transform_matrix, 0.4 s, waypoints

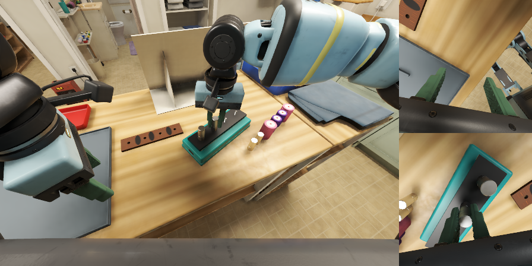R 495 -46 90, 0 0 -100, 8 100 0, 19. L 307 184 145, 0 0 -100, -75 -66 0, 66. Base. Head 0 51. Camera 217 0 381, 63 0 -77, 0 -100 0
right matrix: -0.997 0.075 -0.001 0.495 0.075 0.997 -0.001 -0.046 0.001 -0.001 -1.000 0.090; gripper: 0.019
left matrix: 0.661 -0.750 -0.001 0.307 -0.750 -0.661 0.000 0.184 0.000 0.001 -1.000 0.145; gripper: 0.066
base: 0.000 0.000 0.000
head: 0.000 0.885

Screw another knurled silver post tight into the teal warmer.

right matrix: -0.588 0.809 -0.003 0.492 0.809 0.588 -0.002 -0.046 0.000 -0.004 -1.000 0.090; gripper: 0.013
left matrix: 0.662 -0.750 0.004 0.307 -0.750 -0.662 0.001 0.183 0.001 -0.003 -1.000 0.146
